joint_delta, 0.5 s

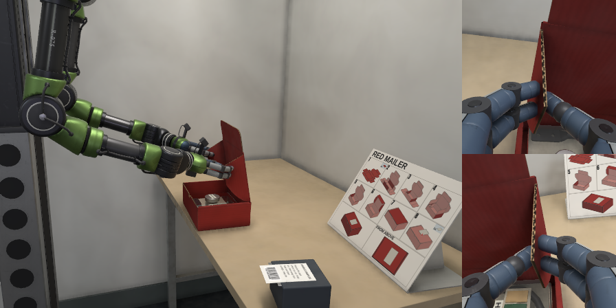R joints -6 -19 90 98 -38 -3, 507 -109 197, 95 7 -31, 5 -100 -8, 0, tips 0 -9 145, 12 7 145, -12 7 145. L joints -1 -19 90 94 -44 -1, 510 127 197, 95 -9 -31, -7 -100 7, 0, tips 0 8 145, 12 -7 145, -12 -7 145. Torso joints 835. Base. Camera 136 -1285 553, 30 92 -24, 95 -30 2

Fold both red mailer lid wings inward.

R497500447617478346500t500511495i500490496m500492497 L501499448599479358500t500488494i500509496m500510496 B500500500
